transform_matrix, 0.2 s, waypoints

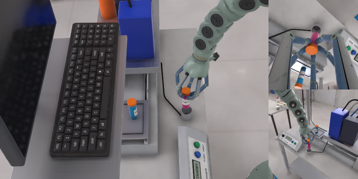R 287 -423 156, 16 -16 -97, 88 46 7, 23, tips 0 -19 191, 16 -5 190, 9 13 190, -11 15 189, -20 -6 190. Camera 1037 238 1381, -39 -51 -76, -72 68 -9
matrix: -0.438 0.884 0.162 0.287 0.872 0.462 -0.160 -0.423 -0.217 0.071 -0.974 0.156; gripper: 0.023; thumb: 0.000 -0.019 0.191; index: 0.016 -0.005 0.190; middle: 0.009 0.013 0.190; ring: -0.011 0.015 0.189; little: -0.020 -0.006 0.190

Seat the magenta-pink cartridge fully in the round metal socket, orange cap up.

matrix: -0.441 0.885 0.149 0.285 0.873 0.462 -0.159 -0.422 -0.210 0.060 -0.976 0.143; gripper: 0.008; thumb: 0.000 0.002 0.182; index: -0.002 0.000 0.182; middle: -0.006 -0.010 0.178; ring: 0.002 -0.003 0.181; little: 0.000 -0.001 0.182
